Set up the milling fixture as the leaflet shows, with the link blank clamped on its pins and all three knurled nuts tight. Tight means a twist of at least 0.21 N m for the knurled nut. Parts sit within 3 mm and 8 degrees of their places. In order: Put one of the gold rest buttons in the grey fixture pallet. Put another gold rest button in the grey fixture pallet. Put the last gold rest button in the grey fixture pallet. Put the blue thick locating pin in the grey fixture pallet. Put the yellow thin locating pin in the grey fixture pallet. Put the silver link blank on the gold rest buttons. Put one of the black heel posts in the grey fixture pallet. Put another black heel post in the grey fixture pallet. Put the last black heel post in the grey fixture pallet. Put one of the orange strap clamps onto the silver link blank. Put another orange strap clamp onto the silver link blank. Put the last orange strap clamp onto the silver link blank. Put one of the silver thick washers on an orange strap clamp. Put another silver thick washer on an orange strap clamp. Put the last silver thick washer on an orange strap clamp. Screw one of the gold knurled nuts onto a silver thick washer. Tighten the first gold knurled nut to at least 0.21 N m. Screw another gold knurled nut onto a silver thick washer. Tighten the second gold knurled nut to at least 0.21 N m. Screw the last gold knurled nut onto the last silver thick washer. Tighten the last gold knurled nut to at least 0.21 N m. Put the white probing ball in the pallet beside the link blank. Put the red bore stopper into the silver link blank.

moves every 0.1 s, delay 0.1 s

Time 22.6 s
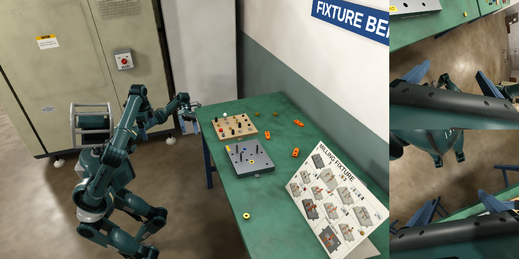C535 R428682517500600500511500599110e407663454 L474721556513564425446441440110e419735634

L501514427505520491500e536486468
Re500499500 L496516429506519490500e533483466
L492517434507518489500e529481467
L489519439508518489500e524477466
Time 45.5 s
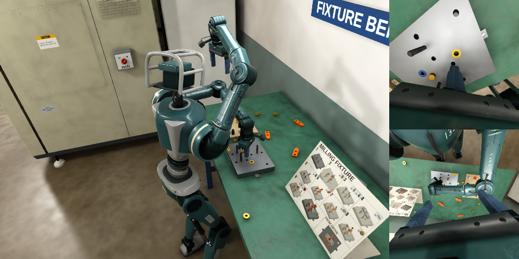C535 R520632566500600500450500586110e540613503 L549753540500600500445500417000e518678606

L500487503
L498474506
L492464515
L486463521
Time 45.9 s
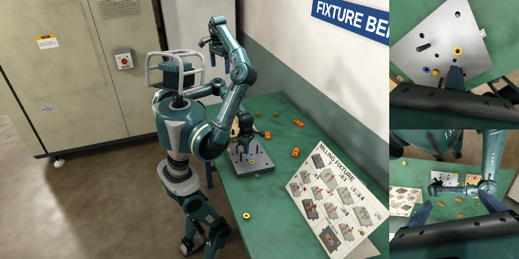C535 R520632566499600500450500586110e540613503 L548746542500600500445500417000e517676607

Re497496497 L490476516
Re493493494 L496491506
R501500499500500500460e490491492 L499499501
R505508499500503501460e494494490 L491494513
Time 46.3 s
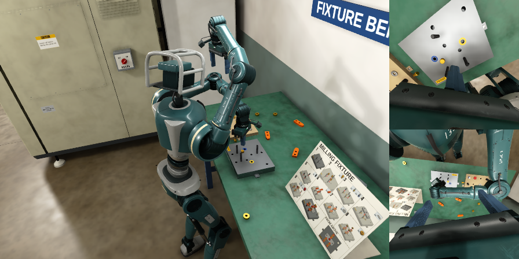C535 R520633566500600500450500586110e539612502 L545738547501600500445500417000e513670614

R510519500499506502460e505499490 L479485531e478487531
R517531501498511503460e516506490 L471482543e468484541
R523540500498516504460e523510489 L469484547
R527545498498519505460e526513488 L469489547
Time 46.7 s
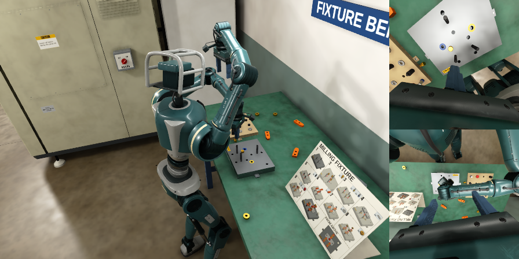C535 R525642566496600498460500592078e540611498 L536732560501600500445501417000e506666625

R527546497498519506460e525514488 L469493546
R528547499498519506467e525515489 L467495548
R528547501499519506500e526518491 L467497549
R528547502500520506500e526521492 L467499548
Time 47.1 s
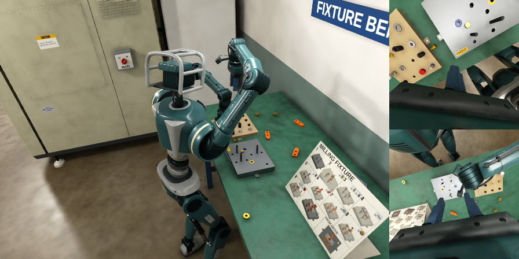C535 R537661565487599498487500599042e551617493 L523729580501600500445500417000e487664642

R528547501500520506500 L467500547
R528546501500519505500 L467500547
R527546501501519505500 L466500548
R527548501501519506500e518520491 L466500550
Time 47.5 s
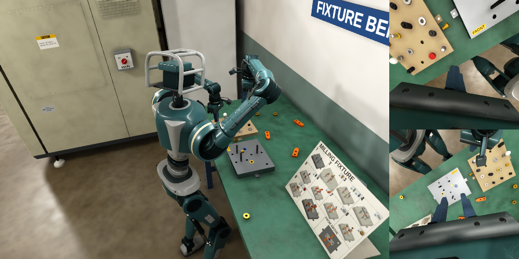C535 R548681566479598503515500599031e561626490 L510729600501600500445500417000e461666653

R528549500501519506500e517520491 L468500550
R527549502502519505500e516522493 L471501548
R526549504503520505500e515523494 L474503544
R523550506503520505500e514524497 L479505535
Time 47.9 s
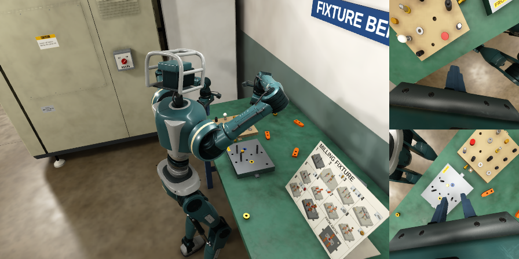C535 R560702566473596512542500591031e568635486 L498729620501600500445500417000e433671655

R520550507503519505500e513524499 L485506525501500501500
R515551510504519505500e511523502 L492506514
R511551513504520504500e510524505 L497503506
R500549517504519504500e507521511
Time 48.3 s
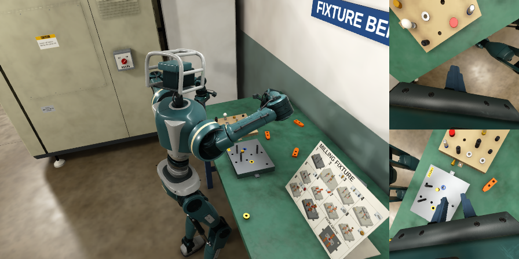C535 R567723570471592525566500575031e574645486 L492731629500600500445500417000e421674652

R486547521504519504500
R471538526505520503500
R462527529506520503500
R456520531506519502500
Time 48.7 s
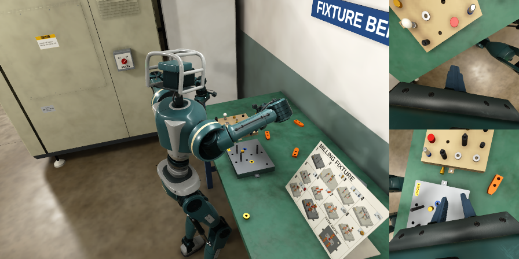C535 R561741579475589538584500554031e575652493 L492731630500600501445500417000e420674652

R455518531505519502500
R465515524504515502500
R480511513503510501500
R491508506503506501500
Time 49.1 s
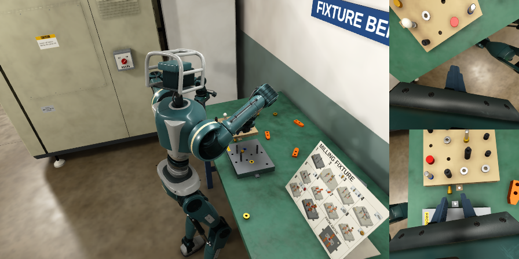C535 R545748590483586549594500533031e565645513 L492731630500600501445500417000e421674652

R492508504502504501500
R491508505501503501500
R492508505501504500500e487499516
R492508505502505500500e491503513
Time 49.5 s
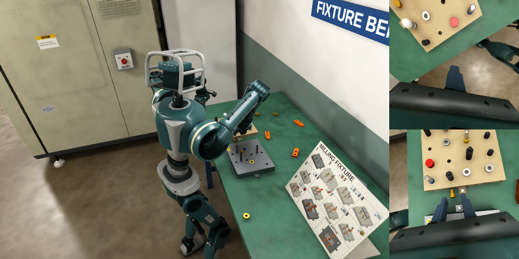C535 R542751592485584552596501527031e559643521 L492731630500600501445500417000e421674652

R494510504501505499500e496507510
R494515504501504500500e499512509
R495517503501503500500e501515508
R497512501e501510505
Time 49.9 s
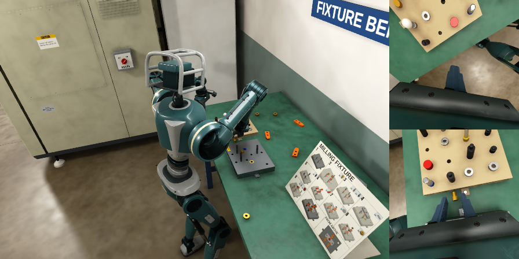C535 R539756594488583554598500521031e557646526 L492731630500600501445500417000e421674652

Re501503501
hold
hold
R500504501501499500500
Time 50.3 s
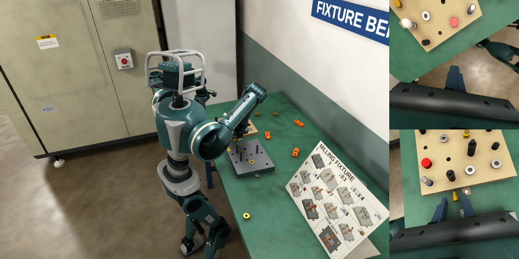C535 R539758594489583555598500520031e557649527 L492731630500600501445500417000e420674652

R500509502502499501500
R500515502
R499518501
R498515500e504514502
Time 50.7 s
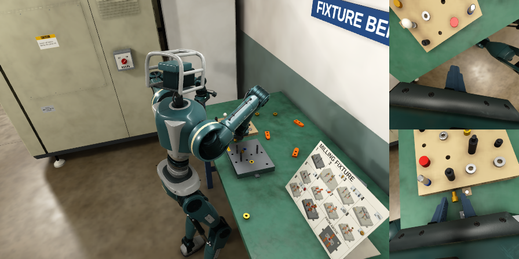C535 R539763595488582556598500521031e559653527 L492731630500600501445500417000e420674652

R499509500e504510500
hold
R500501500
hold
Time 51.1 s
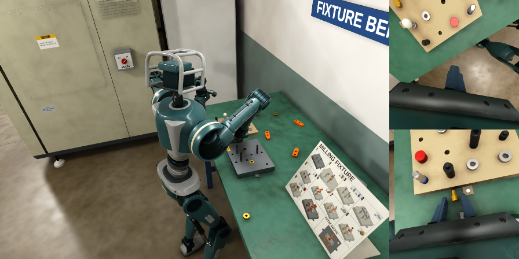C535 R538766595488582556598500521031e561658528 L492731630500600501445500417000e420674652

R500500500500500500468
hold
hold
hold
hold
